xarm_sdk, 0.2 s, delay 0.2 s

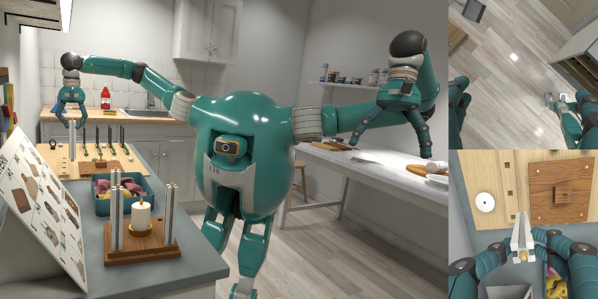R 248 -616 214, -1 -1 -100, -75 66 0, 17, tips 0 -17 145, 12 16 146, -12 18 146. L 325 453 338, 30 0 -96, 0 -100 0, 126, tips 0 75 145, 12 -74 147, -12 -74 147. Base. Camera 1094 359 451, -90 -36 -23, -39 92 10
right.set_servo_cartesian([247.8, -616.0, 214.3, -180.0, -0.7, -131.6])
right.set_gripper_position(115)
right.move_thumb(0.0, -17.2, 144.7)
right.move_index(11.5, 16.5, 146.1)
right.move_middle(-11.5, 17.5, 146.2)
left.set_servo_cartesian([325.0, 452.7, 337.9, 179.9, -17.2, 0.0])
left.set_gripper_position(850)
left.move_thumb(0.0, 75.1, 145.4)
left.move_index(11.5, -74.1, 146.5)
left.move_middle(-11.5, -74.1, 146.5)
base.move(0.0, 0.0, 0.0)

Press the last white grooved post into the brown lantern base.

right.set_servo_cartesian([291.9, -519.0, 225.8, -180.2, 0.0, -132.4])
right.set_gripper_position(18)
right.move_thumb(0.0, 2.8, 135.7)
right.move_index(11.5, -0.4, 139.3)
right.move_middle(-11.5, -0.5, 139.2)
left.set_servo_cartesian([324.9, 452.7, 338.4, 179.8, -17.3, 0.0])
base.move(-0.1, -0.1, 0.0)
